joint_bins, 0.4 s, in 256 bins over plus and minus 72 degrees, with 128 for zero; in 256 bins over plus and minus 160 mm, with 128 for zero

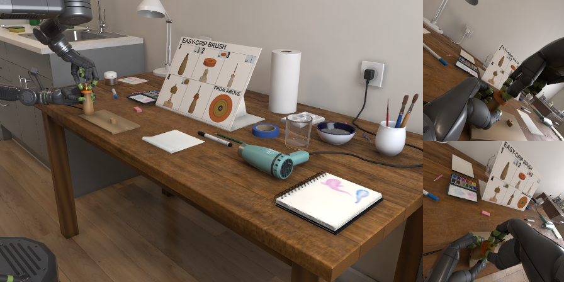R joints 90 15 -109 101 54 -92 127, 466 -48 118, -1 1 -100, 83 -56 -1, 16, tips 15 31 124, 23 65 126, 6 61 124, -10 43 56, -22 42 51. L joints 17 22 -50 86 36 8 70, 464 -47 73, 18 -98 -12, -98 -16 -13, 21, tips 17 -31 123, 21 -66 125, 4 -68 125, -12 -68 121, -28 -65 109. Torso joints 312. Base. Camera -193 -1395 476, 64 67 -37, 72 -69 0

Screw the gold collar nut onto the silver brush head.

121 110 137 89 160 100 182 4 129 129 127 128 128 128 128 128 128 128 128 128 128 128 128 128 128 128 128 128 128 128 17 128 128 128 128 128 128 128 128 128 128 128 128 128 128 128 128 128 128 128
